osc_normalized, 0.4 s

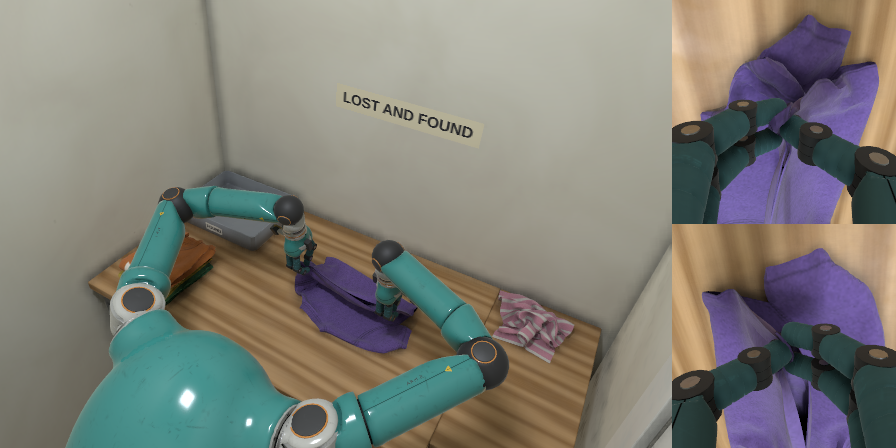R 546 -140 902, 27 0 -96, -96 0 -27, 0, tips 0 -3 141, 12 7 144, -12 7 145. L 541 134 902, 27 0 -96, 96 -1 27, 0, tips 0 5 142, 12 -6 144, -12 -8 146. Base. Camera -280 -504 1885, 65 43 -63, 58 -82 4

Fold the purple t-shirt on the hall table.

[0.152, -0.005, 0.297, 0.002, -0.105, 0.001, 1.00, 0.000, 0.000, 0.000, 0.000, 0.000, 0.000, 0.000, 0.000, 0.000, 0.175, 0.002, 0.281, -0.001, -0.103, 0.000, 1.00, 0.000, 0.000, 0.000, 0.000, 0.000, 0.000, 0.000, 0.000, 0.000, 0.000, 0.000, 0.000]
